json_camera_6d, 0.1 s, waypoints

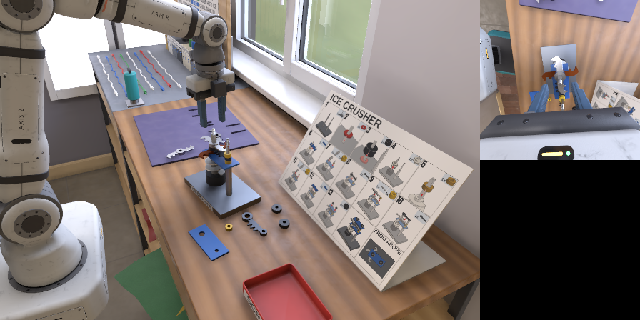R -70 -104 946, 1 84 54, 82 -32 47, 43. Camera 643, 0 -84 -54
{"arm": {"position": [-0.070, -0.104, 0.946], "rotation": [-0.569, -0.443, 0.693, 0.822, -0.316, 0.473], "gripper": 0.043}}

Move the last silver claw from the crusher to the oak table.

{"arm": {"position": [-0.070, -0.098, 0.950], "rotation": [-0.566, -0.443, 0.695, 0.824, -0.317, 0.469], "gripper": 0.043}}
